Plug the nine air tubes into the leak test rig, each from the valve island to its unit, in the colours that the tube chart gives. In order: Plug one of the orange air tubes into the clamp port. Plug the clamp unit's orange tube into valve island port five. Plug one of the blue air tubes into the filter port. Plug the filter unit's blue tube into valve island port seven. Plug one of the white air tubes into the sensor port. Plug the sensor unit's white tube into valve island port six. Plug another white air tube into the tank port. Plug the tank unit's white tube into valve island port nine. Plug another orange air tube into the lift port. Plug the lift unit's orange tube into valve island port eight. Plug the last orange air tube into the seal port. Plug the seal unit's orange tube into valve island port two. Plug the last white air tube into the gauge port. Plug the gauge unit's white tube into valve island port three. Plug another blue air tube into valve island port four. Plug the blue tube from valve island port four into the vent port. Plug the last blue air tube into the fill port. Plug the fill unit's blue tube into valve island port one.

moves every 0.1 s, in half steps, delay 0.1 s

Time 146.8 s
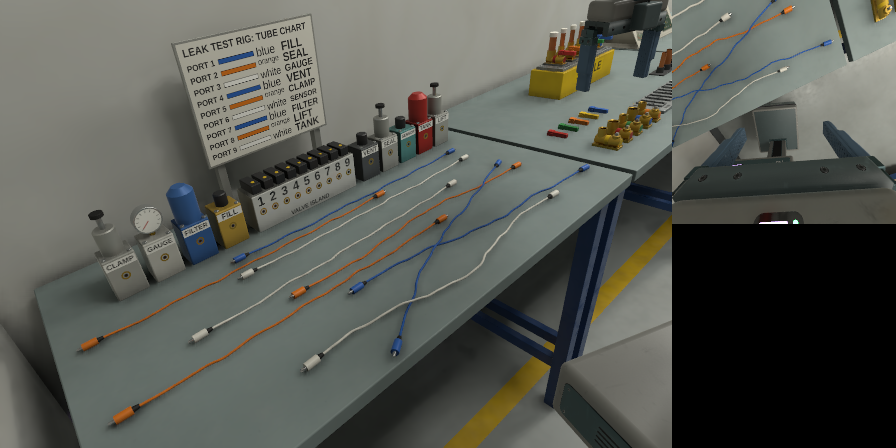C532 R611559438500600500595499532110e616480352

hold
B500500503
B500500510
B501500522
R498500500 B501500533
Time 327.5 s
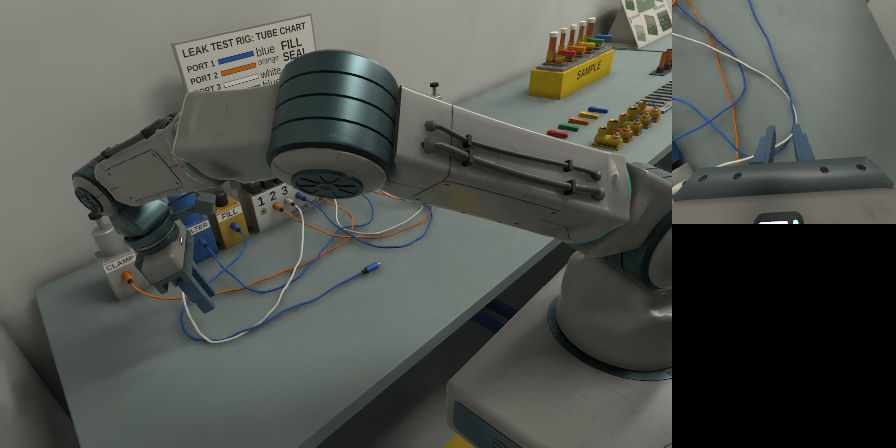C532 R439607379526596507526500404023e498528334

R608490557502484490500
R610494557505482489500
R612494558504482491500
R612494556504482491500
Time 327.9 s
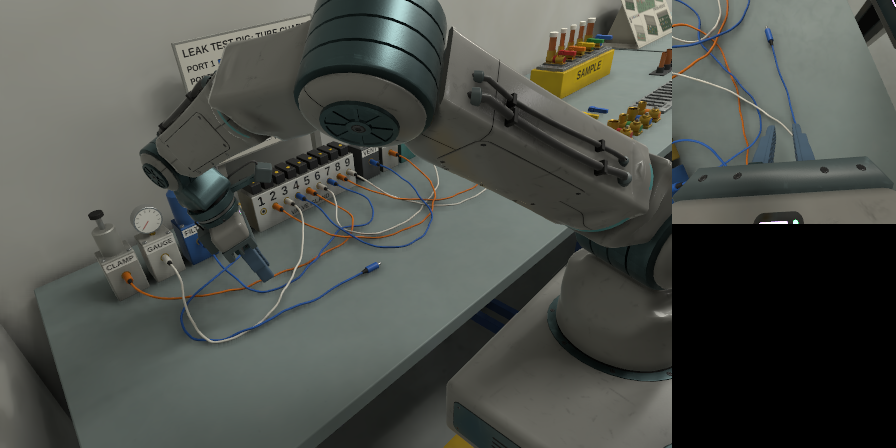C532 R462605391531594512537499407023e506516331

R612496558504482491500
R606504554506484491500
R601516551506486491500
R580538542503490495500
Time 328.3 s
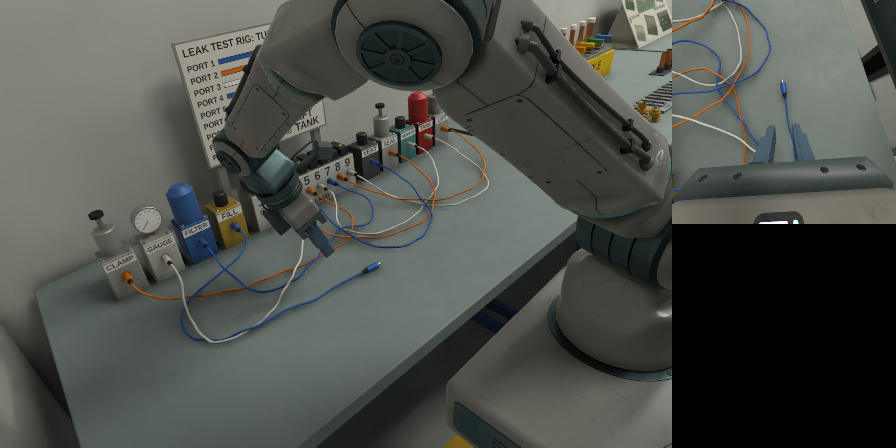C532 R486605403534592519549499413023e514507332

R560558533
R540558522500498498500
R524544512
R511522505
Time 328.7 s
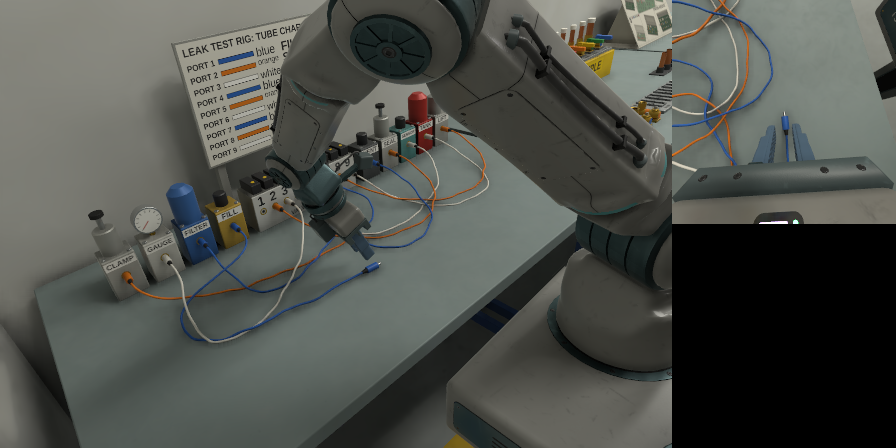C532 R500615410536591522553499415023e512508336

hold
hold
hold
R502516500
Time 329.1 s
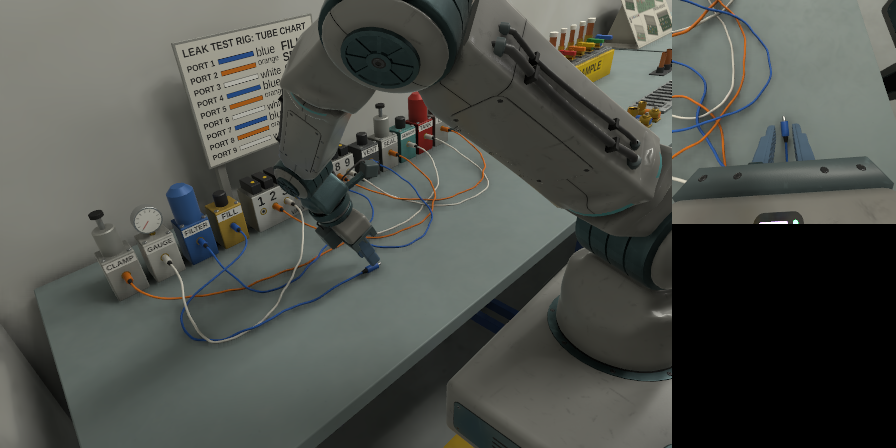C532 R501618410536591522554499416023e511509337

R502532500502498500500
R502532500
R500520500
R500510500
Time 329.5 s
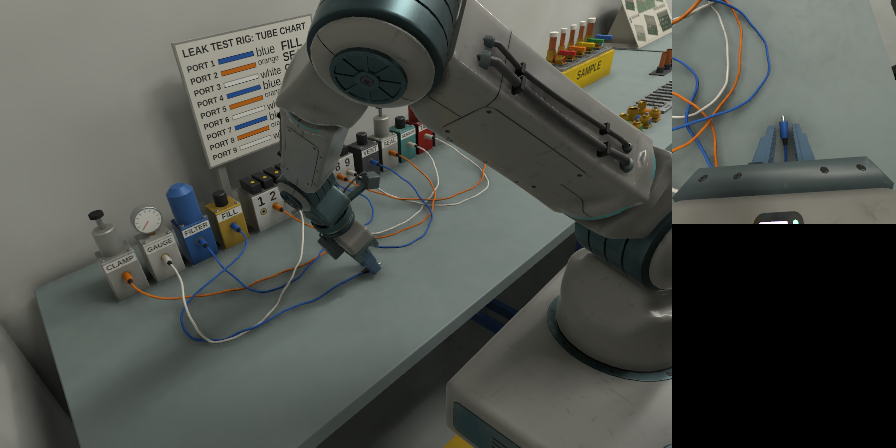C532 R502623410536590523554500416023e508512337

R500504500500500500477
R500502500
hold
hold
R500496500
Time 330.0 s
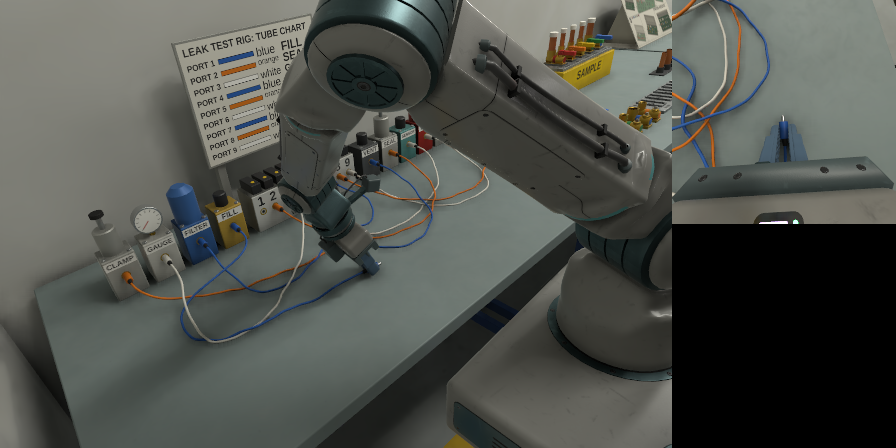C532 R502624410536590523554500416012e507513337

R495478503
R487454509500498500500
R477432519500490500500
R465424526500482500500
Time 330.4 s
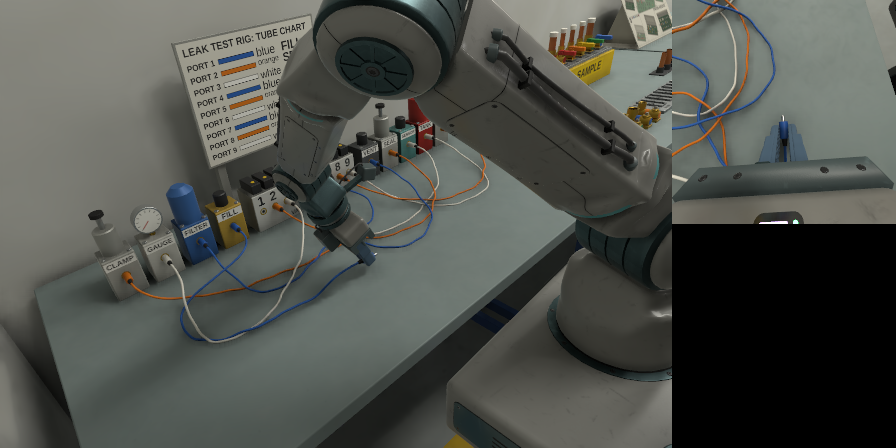C532 R500618412535590524556500417012e510510337

R455444532500468500500
R451474533500454500500
R450494535500450498500
R453500534500450500500
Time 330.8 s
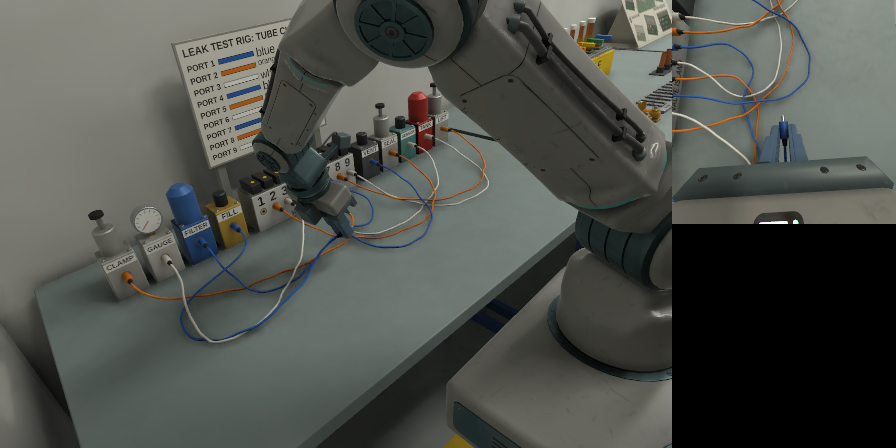C532 R490608419528591532576500435012e514505339

R453504534500448500500
R453504534502448500500
R453502532501450502500
R453502532500450502500
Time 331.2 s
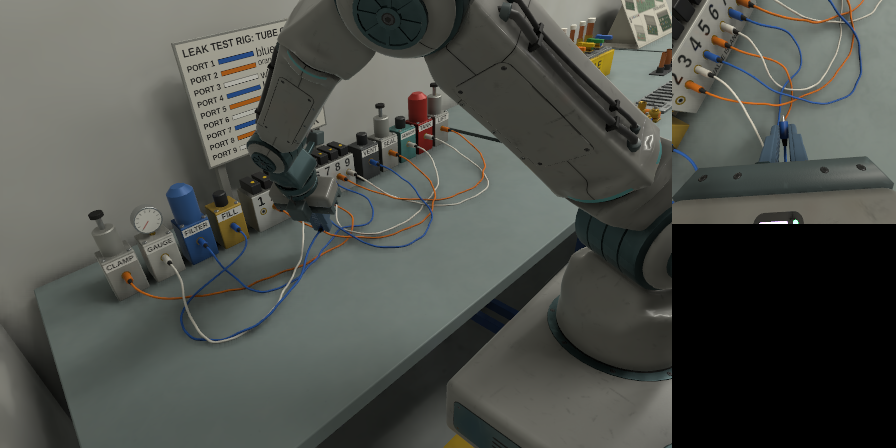C532 R480608426514590541595500469012e514505344

R453502534500448500500
R453504534500448500500
R453504532500450502500
R453502532500450502500
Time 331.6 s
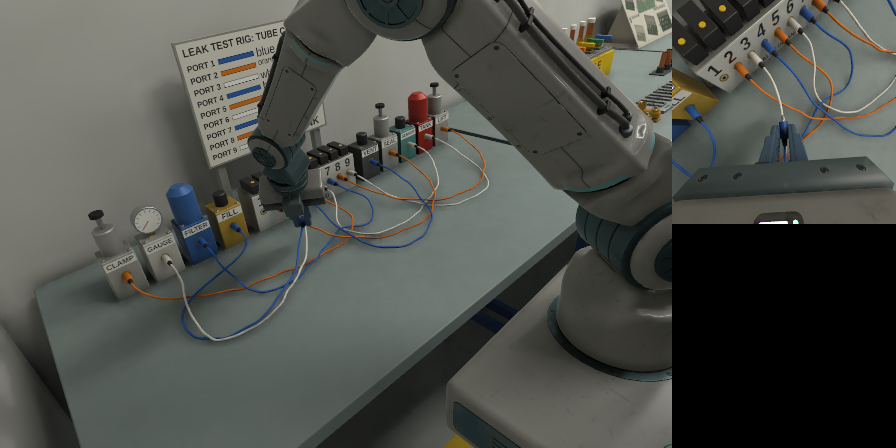C532 R469609434497590543600500507012e516503354

R453504534500450502500
R454510536500450500500
R453514540500450500500
R455518543498452501500
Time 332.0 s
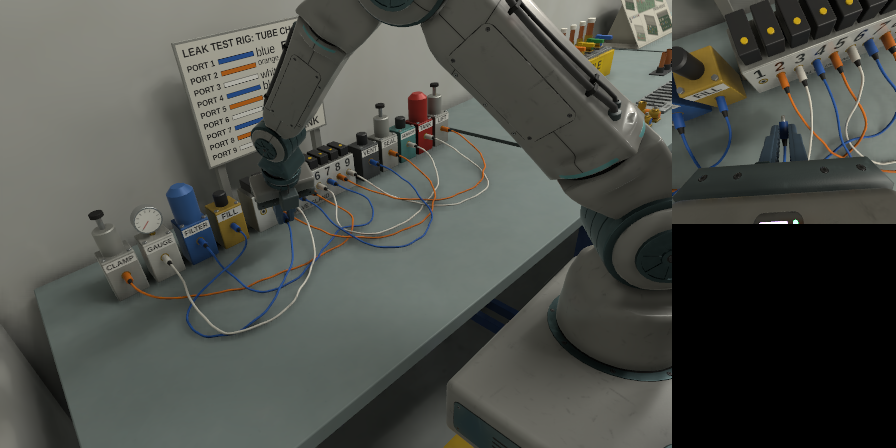C532 R459610441482590539590499543012e518502368

R463518542498466501500
R471512536500480502500
R483506519500490500500
hold
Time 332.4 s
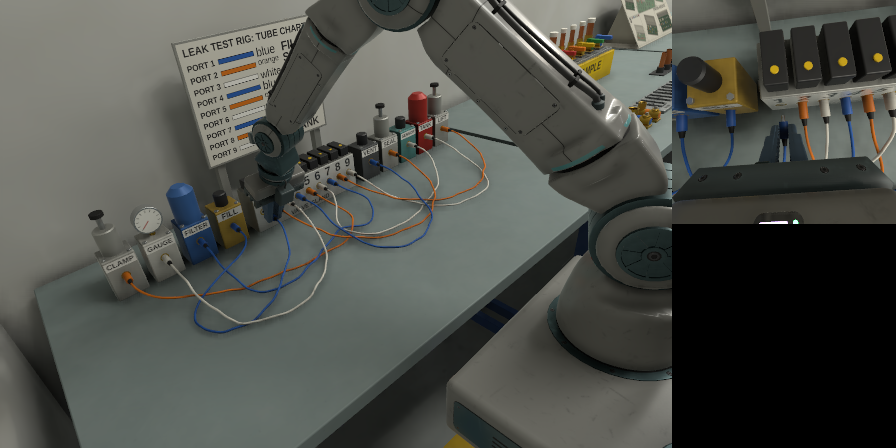C532 R452613450473590534578500563012e519506384

hold
R500500500
hold
R494500507501498502500
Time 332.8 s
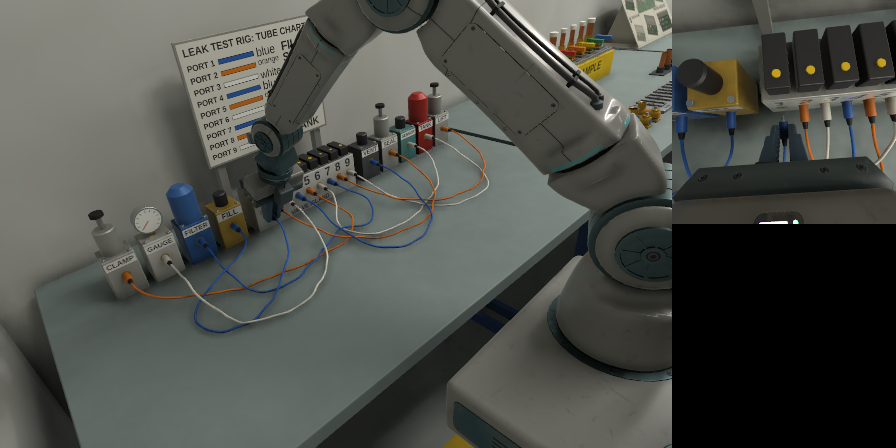C532 R451613450473590533578500563012e519507385

R489500512
R486500517501498502500
R485500519
R483498521
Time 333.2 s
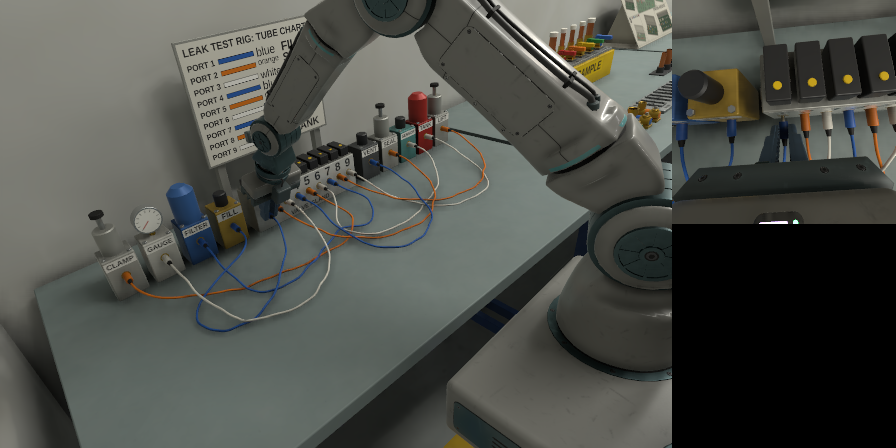C532 R449613453471590534577500564012e519508386

R480500522
R488500514
R500500498
R501500496
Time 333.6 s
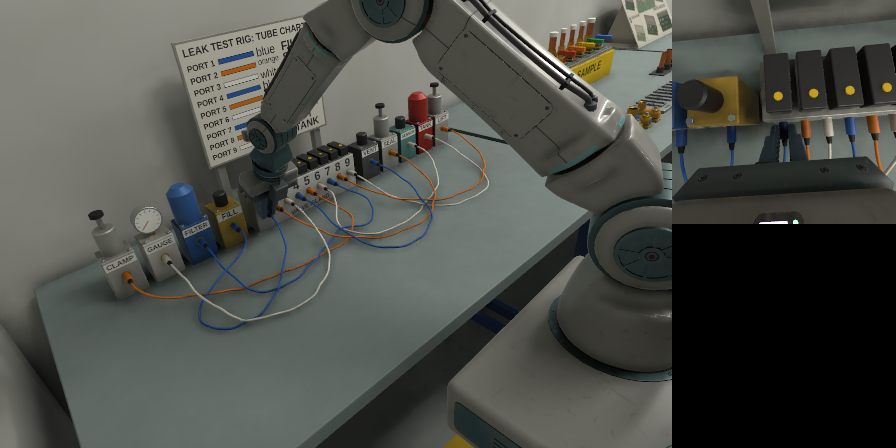C532 R448613454472590533577500564012e518510388

hold
hold
R500500498500500500511
hold
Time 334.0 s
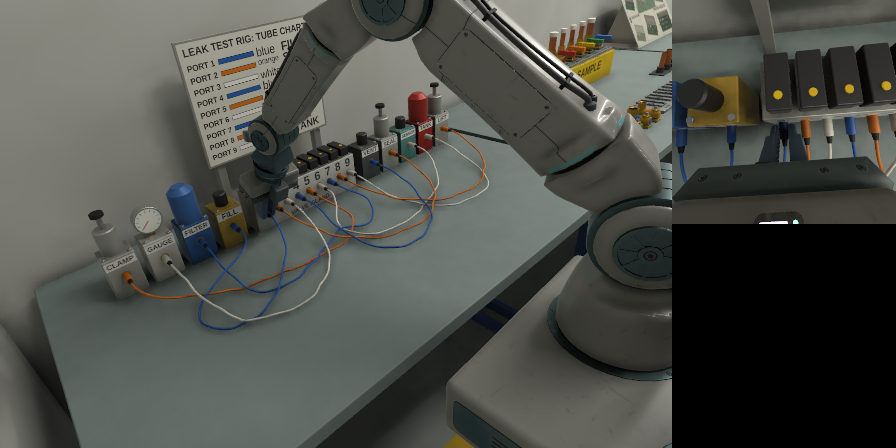C532 R448613454471589534577500564012e518509388

hold
hold
R507490496
R514474485
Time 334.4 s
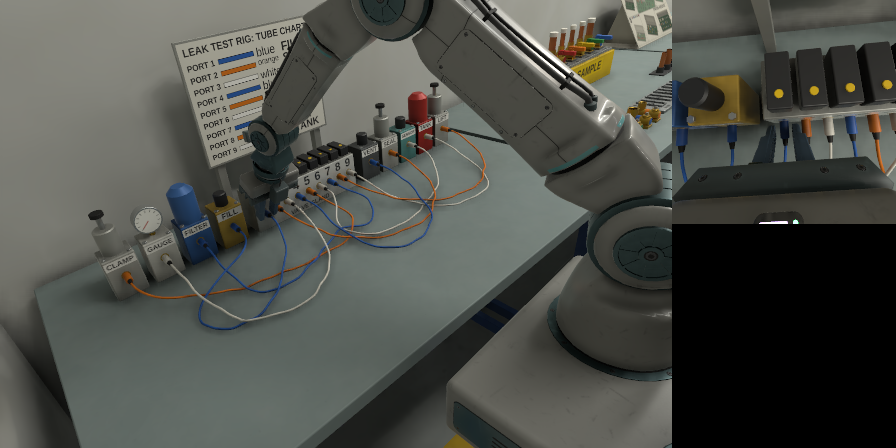C532 R448613454471589534577500564023e518509387

R526456469500500500507
R536444455
R543436449500500498511
R548436446
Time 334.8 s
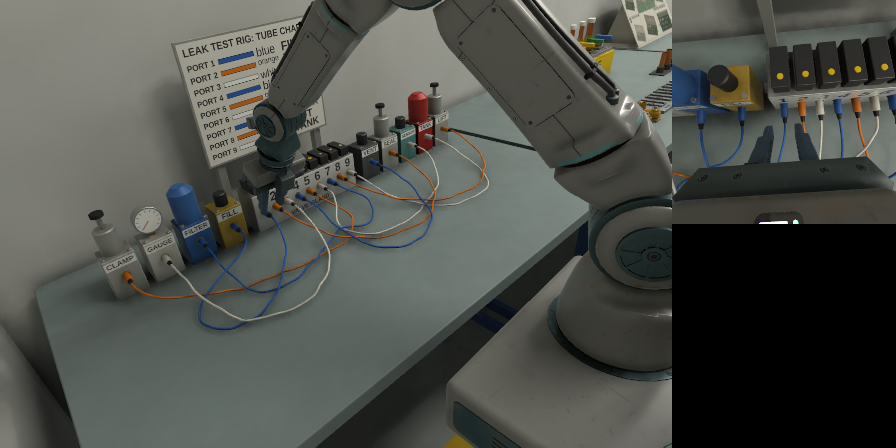C532 R454603446471589534577500564040e524501381

R547436441500500500510
R549436442
R546438445498500500508
R543444449
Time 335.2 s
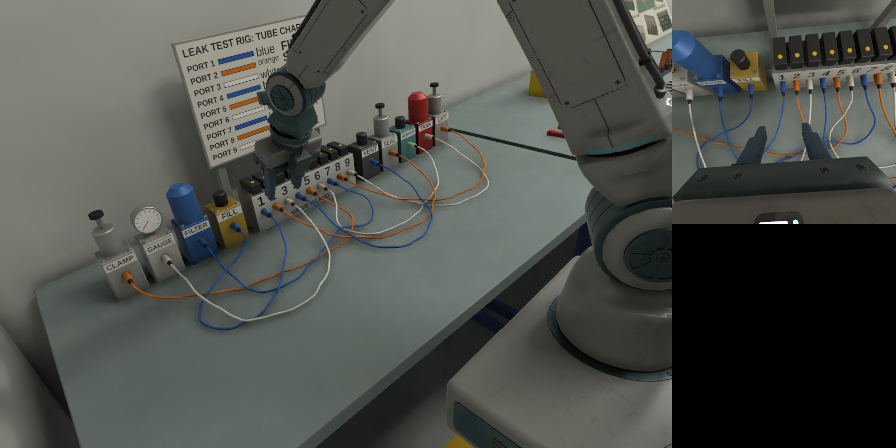C532 R465589433471589534577500564058e538490370

R534456461500500498500
R521472474
R509488488
hold
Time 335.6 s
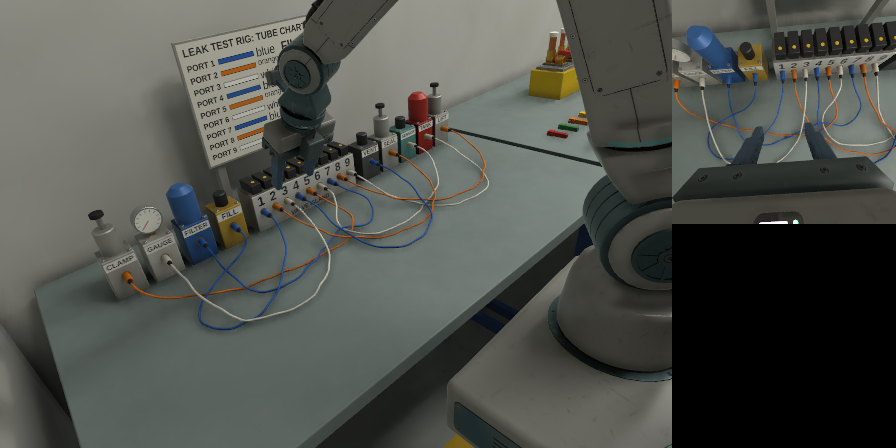C532 R471581426471589534577500564058e549484363

R500498500500500500503
hold
hold
hold
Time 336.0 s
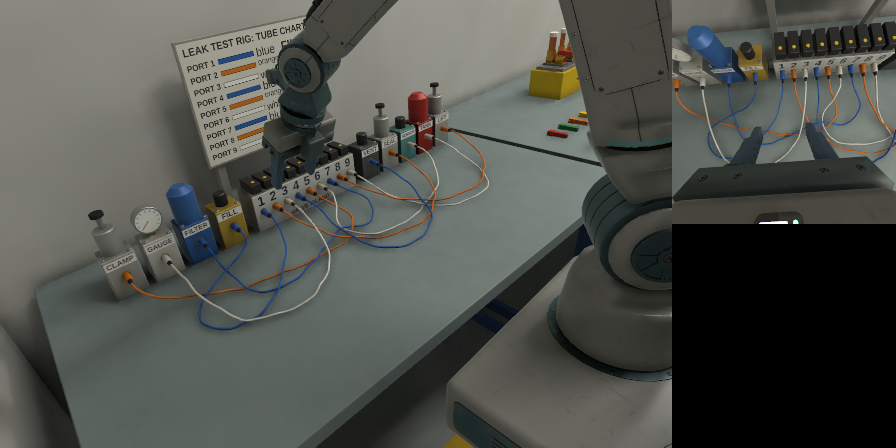C532 R471581426471589535577500564061e550484363

hold
hold
hold
hold
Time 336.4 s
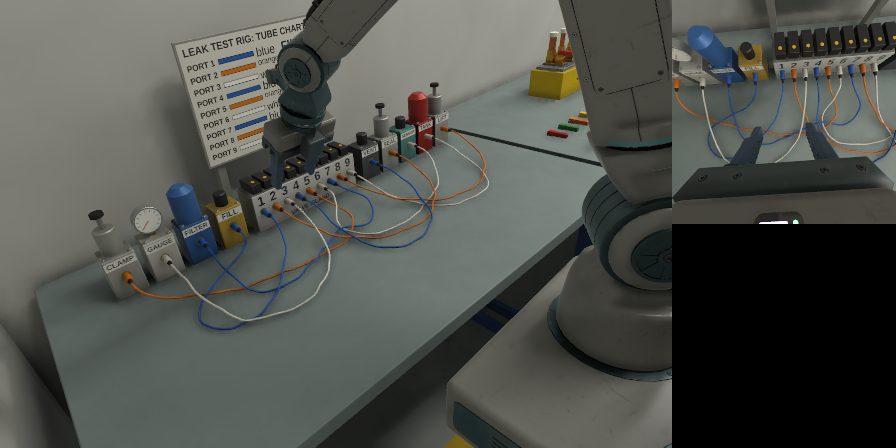C532 R471581426471589534577500564061e550484363

hold
hold
hold
hold
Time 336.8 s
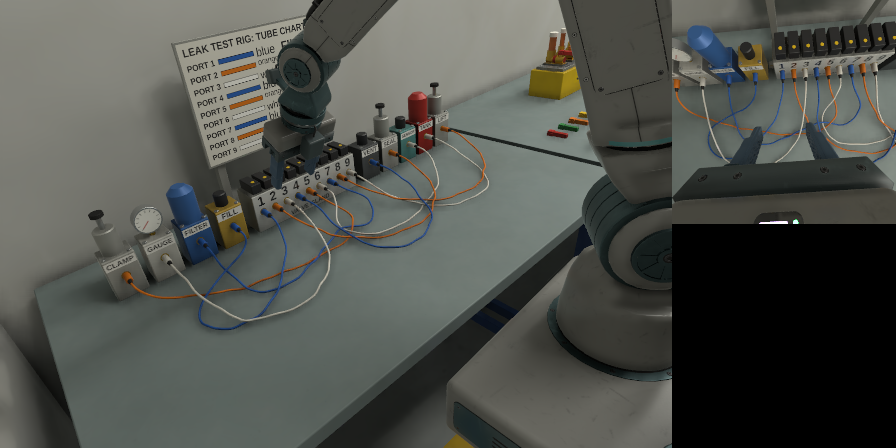C532 R471581426471589534577500564061e550484363

done
